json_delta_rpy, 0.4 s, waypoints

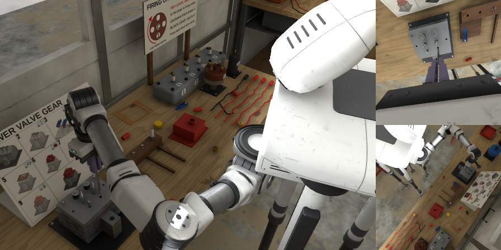R 659 112 241, 0 0 -100, -28 -96 0, 5. Base. Camera 256 667 957, 20 -74 -64, -95 -30 5

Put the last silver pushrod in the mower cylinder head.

{"arm": {"position": {"x": 0.4, "y": 0.7, "z": -52.7}, "rotation": {"roll": 0.0, "pitch": -0.1, "yaw": 0.1}, "grip": 0.00}, "base": {"forward": -0.2, "left": -0.1, "turn_left": 0.0}}
